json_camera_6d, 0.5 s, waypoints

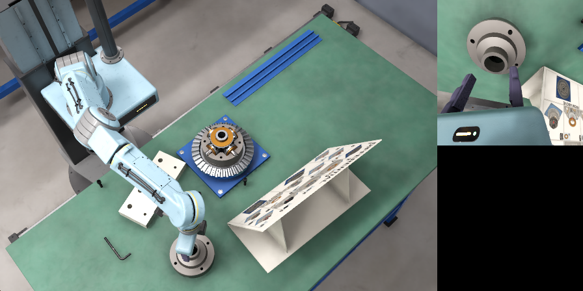R -74 252 1414, 4 49 87, 21 -85 48, 64. Base. Camera 1453, -4 -49 -87
{"arm": {"position": [-0.074, 0.252, 1.414], "rotation": [-0.976, -0.166, 0.138, 0.213, -0.853, 0.476], "gripper": 0.064}, "base": [0.000, 0.000, 0.000]}

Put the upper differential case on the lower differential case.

{"arm": {"position": [-0.071, 0.275, 1.454], "rotation": [-0.976, -0.166, 0.138, 0.213, -0.853, 0.477], "gripper": 0.064}, "base": [0.000, 0.000, 0.000]}
